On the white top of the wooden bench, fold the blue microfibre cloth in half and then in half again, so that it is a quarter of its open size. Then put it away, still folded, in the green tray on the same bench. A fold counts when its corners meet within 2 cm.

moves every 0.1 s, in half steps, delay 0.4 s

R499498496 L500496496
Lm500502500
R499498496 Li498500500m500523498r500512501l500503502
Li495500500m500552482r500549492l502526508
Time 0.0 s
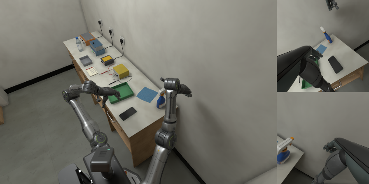C548 R565721430500600500583500556114t518487647i525624648m505625649r485625645l467623622e535725353 L443738435500600500417500444114t518513647i525376648m505376649r485375645l467377622e360734453

Li494500499m502564454r502570465l507563495
Li495500499m503546449r503559437l509572461
Lm502520464r503528448l506546446
Lr501506474l502513457
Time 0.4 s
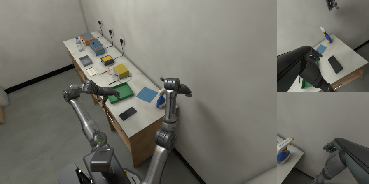C548 R565721430500600500583500556114t518487647i525624648m505625649r485625645l467623622e534725353 L442738435500600500417500444106t518513647i523376648m505402645r485394645l467385626e361734454

Lm500501492l499498481
Lr500500497l500498494
Lr500500497l501500498
R499496496 L502494496l501500498
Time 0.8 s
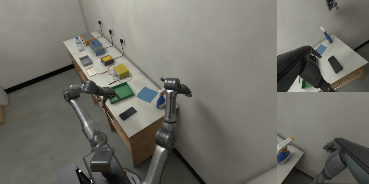C548 R565721430500600500583500556114t518487647i525624648m505625649r485625645l467623622e535725353 L442738435500600500417500444083t518513647i518376647m507448594r488453584l475455578e361734454

R499492496e498492502 L502490496r500500498e500494500
R499484496e498484502 L500482496l500500499e502486502
R499476496e498478502 L501474494e505478505
R500468496e498468502 L501466494r500499499e505470505
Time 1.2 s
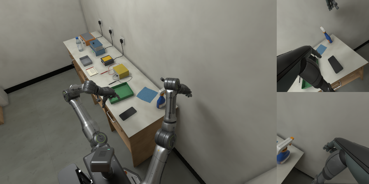C548 R565721430500600500583500556114t518487647i525624648m505625649r485625645l467623622e535725353 L442738435500600500417500444083t518513647i518376647m507448589r488453581l475453572e361734454

R499460496e498458502 L503456494e505462505
R499450496e498450502 L500448496e505452505
R499442496e494440499 L500440496e493442493
R499434496e490430497 L500432496e455412444
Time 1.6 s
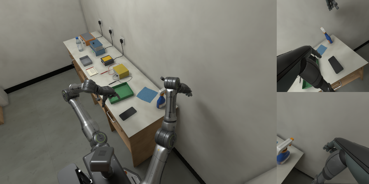C548 R565718430500600500583500556114t518487647i525624648m505625649r485625645l467623622e535722353 L442735435500600500417500444083t518513647i518376647m507448589r488453579l475453571e360731453

R499430494e487422494 L501428494e443400426
R499432494e488428497 L501430494e460412447
R499436494e490432499 L503432494e485428476
R500442498e494440501 L504438497e502444502
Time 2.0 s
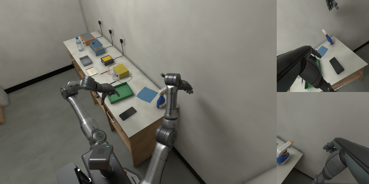C548 R566710430500600500583500556114t518487647i525624648m505625649r485625645l467623622e534713353 L443726436500600500417500444083t518513647i518376647m507448589r488452579l475453571e358722451

R500446500e498444502 L504440499e507448511
R499442496e498444502 L500440496e508450515
R497440494e498442502 L501438494e505446507
R499438494e496438500 L501438494e503444504
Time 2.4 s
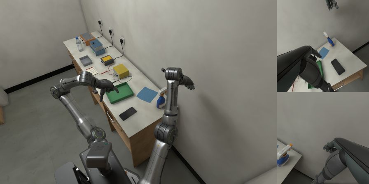C548 R566699430500600500583500556114t518487647i525624648m505625649r485625645l467623622e533702352 L442716435500600500417500444083t518513647i518376647m507448589r488452579l475453571e352708442

R499438494e494436499 L500436496e502440500
R499440496e496440501 L500438496e507446509
R499440496e496438501 L500438496e505446509
R499442496e498442502 L500440496e510450515
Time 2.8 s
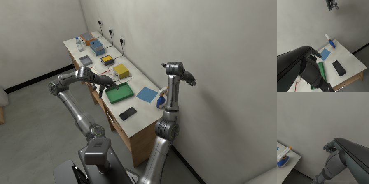C548 R565690430500600500583500556114t518487647i525624648m505625649r485625645l467623622e533693352 L443707435500600500417500444083t518513647i518376647m507448589r488452579l475453571e352699442

R499440496e496438500 L500438496e505444507
R499442494e496440501 L500440496e509448511
R499442494e496442501 L500440496e507448509
R499444494e498444502 L500442496e510452513
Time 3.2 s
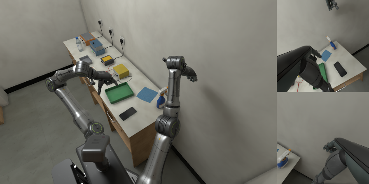C548 R565681430500600500583500556114t518487647i525624648m505625649r485625645l467623622e533684352 L443697435500600500417500444083t518513647i518376647m507448589r488452579l475453571e352689442

R499440496e494438499 L500438496e502444502
R499442496e494438501 L500440496e505446507
R499442496e496440501 L500440496e505448509
R499440494e494438499 L501440494e503446506
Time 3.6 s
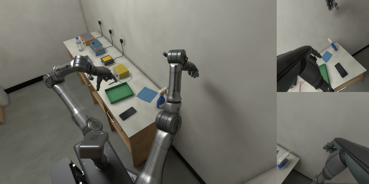C548 R565672430500600500583500556114t518487647i525624648m505625649r485625645l467623622e533675352 L443688435500600500417500444083t518513647i518376647m507448589r488452579l475453571e352680443

R499442496e496440501 L500440496e505448509
R499444496e498444502 L500442496e508450513
R499442494e496442501 L500440496e507450511
R499442494e494440499 L500440496e503446504
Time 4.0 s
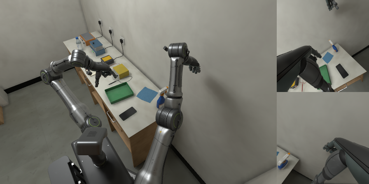C548 R565664430500600500583500556114t518487647i525624648m505625649r485625645l467623622e533668352 L443680435500600500417500444083t518513647i518376647m507448589r488452579l475453571e352673442

R499444494e494440499 L500440496e503446504
R499442494e494440499 L499440494e503448506
R499442494e496442501 L499442494e507448509
R499444496e496442501 L500442496e509450511
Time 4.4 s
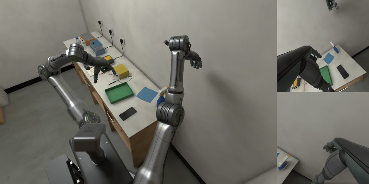C548 R565655430500600500583500556114t518487647i525624648m505625649r485625645l467623622e533659352 L443671435500600500417500444083t518513647i518376647m507448589r488452579l475453571e352664443

R499446496e498444502 L500444496e512452518
R499444496e496444501 L500442496e510452515
R499444494e496442501 L500442496e510450513
R499442494e494440499 L501440494e503446504
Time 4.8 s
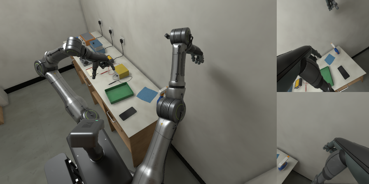C548 R566646430500600500583500556114t518487647i525624648m505625649r485625645l467623622e533650352 L443662435500600500417500444083t518513647i518376647m507448589r488452579l475453571e352655442

R497442494e496440501 L501440494e505448507
R499440494e494438499 L501438494e503444504
R499442494e496440501 L500440496e510450515
R499446494e500448502 L500444496e520460531
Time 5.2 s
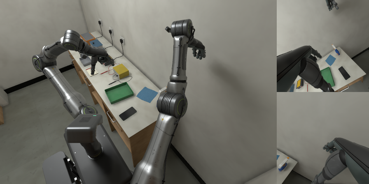C548 R566636430500600500583500556114t518487647i525624648m505625649r485625645l467623622e533639353 L443652436500600500417500444083t518513647i518376647m507448589r488452579l475453571e353645443

R499454494e505460507 L500452496e566492585
R499462496e505468507 L500460496e564496581
R500472498e501472504 L502470496e551496559
R500482496e498478502 L502480498e521490523
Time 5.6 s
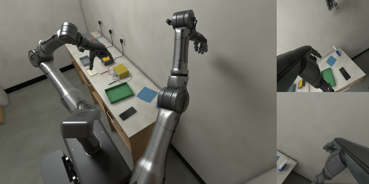C548 R566627430500600500583500556114t518487647i525624648m505625649r485625645l467623622e534630353 L443643435500600500417500444083t518513647i518376647m507448589r488452579l475453571e353636444

R497486492 L499486494e509494509
Le505498505
hold
hold
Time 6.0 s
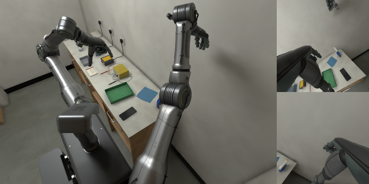C548 R566622431500600500583500556114t518487647i525624648m505625649r485625645l467623622e535626353 L443638436500600500417500444083t518513647i518376647m507448589r488452579l475453571e360634453

hold
hold
hold
R497488494e494488499 L499488492e505494505
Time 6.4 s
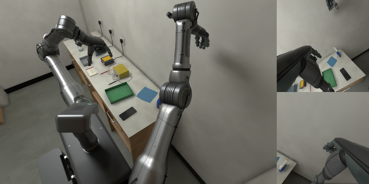C548 R565621430500600500583500556114t518487647i525624648m505625649r485625645l467623622e535626353 L442638435500600500417500444083t518513647i518376647m507448589r488452579l475453571e360634453

R497474494e494472501 L499472492e505478505
R499454494e492450499 L501452494e497456496
R499438494e488432497 L501434494e460418453
R499428494e484418496 L503426494e444400429
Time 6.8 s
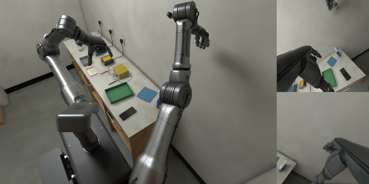C548 R566621430500600500583500556114t518487647i525624648m505625649r485625645l467623622e535625353 L443638436500600500417500444083t518513647i518376647m507448589r488452579l475453571e360634453

R497430492e486422496 L501426492e459408442
R497434492e490430499 L501430492e487428478
R499448494e501450504 L503444494e545478560
R502468498e505470507 L504462499e569504589
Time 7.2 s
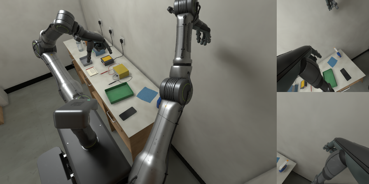C548 R566613431500600499583501556114t518487647i525624648m505625649r485625645l467623622e534616353 L443630436499600500417499444083t518513647i518376647m507448589r488452579l475453571e355623447

hold
R502498500
hold
hold
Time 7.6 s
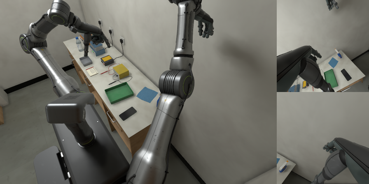C548 R565603429500600500583500556114t518487647i525624648m505625649r485625645l467623622e534607353 L442620435500600500417500444083t518513647i518376647m507448589r488452579l475453571e357615449

hold
R497496492
R500500496
hold
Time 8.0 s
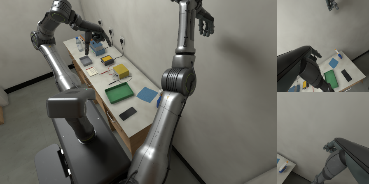C548 R566603431500600500583500556114t518487647i525624648m505625649r485625645l467623622e535608353 L443620436500600500417500444083t518513647i518376647m507448589r488452579l475453571e360616453

L502494498t500497501i500510502e484490482
L499484494t500493501i500513502
L499472492t500490501i500515501
L497464490t500489500i500512500
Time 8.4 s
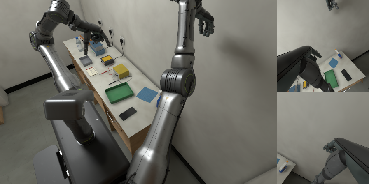C548 R565603430500600500583500556114t518487647i525624648m505625649r485625645l467623622e535607353 L442620435500600500417500444083t518513647i518376647m507448589r488452579l475453571e360616453

L501466490t500490500i500511500
L503476494t500490500i500510500
Lt500490500i500510500
Lt500489500i500505500
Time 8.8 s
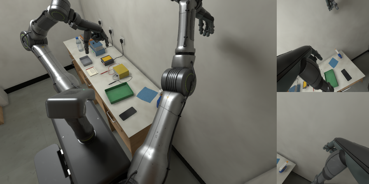C548 R565603430500600500583500556114t518487647i525624648m505625649r485625645l467623622e535607353 L442617436499600500417499444064t518502648i518393649m507448589r488452579l475453571e351608439

R498500500 Lt500489500i500504500
L499496494t500499500i500503500m500500499
Lt500490499i501515498m500500497r500500498l500500498
Lt500499500i500501500m500500499r500500499l501500500
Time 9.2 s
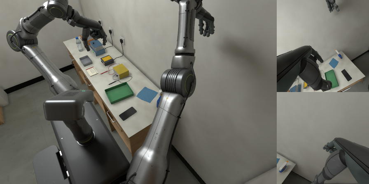C548 R566603430500600499583501556114t518487647i525624648m505625649r485625645l467623622e535607353 L443615435500600500417500444045t518490648i518405649m507448589r488452579l475453571e349604434

Lt500496500m500500501l500500501
L502498498r500500501l500500501
L504498502
L505498505
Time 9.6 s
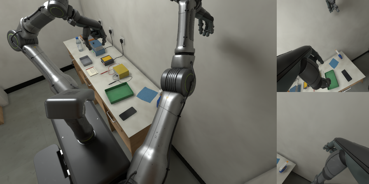C548 R565603430500600500583500556114t518487647i525624648m505625649r485625645l467623622e535607353 L443615436500600500417500444033t518482648i519414648m507448587r488452578l475453570e348604433

L507500509
L511500511502500498500
L514502518
L519504525502502496500
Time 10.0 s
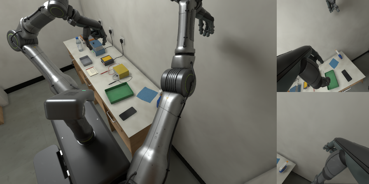C548 R566603430500600500583500556114t518487647i525624648m505625649r485625645l467623622e535607353 L443615436500600500417500444035t518481648i518408649m507448589r488452579l474453571e349604434

L524506531502502496500
L528508538502502496500
L531510542502502496500
L535512545502502496500
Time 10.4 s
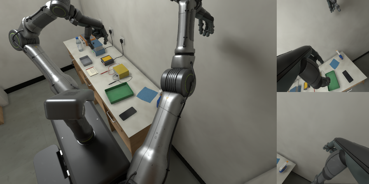C548 R565603430500600500583500556114t518487647i525624648m505625649r485625645l467623622e535607353 L445615439501600501417501444035t518481648i518408649m507448589r488452579l474453571e350605437

L538514549505500495500
L542518554505500495500
L545522558503500494500
L549526563503500494500e548550565
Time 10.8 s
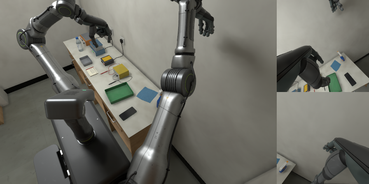C548 R566603430500600500583500556114t518487647i525624648m505625649r485625645l467623622e535607353 L449617446503600501416503445035t518481648i518408649m507448589r488452579l474453571e353608442

L552530567503500494500e550556565
L554536569503500492500e554560565
L558540570503498492500e553564561
L557546572503498492500e555570559
